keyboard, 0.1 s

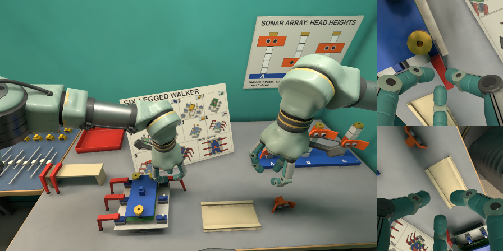R 205 377 293, 0 100 0, -84 0 -55, 31, tips 0 -23 147, 20 11 147, -20 12 147. L -59 492 369, 3 100 9, -16 -9 98, 18, tips 0 16 147, 15 -9 146, -15 -9 147. Base. Head -13 38. Camera 602, 0 62 79, 100 0 0

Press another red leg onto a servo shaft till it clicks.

R> x1 L> a3 w1 k1 q4 x8 thumb 0 -2 0 index -2 1 0 middle 2 1 0
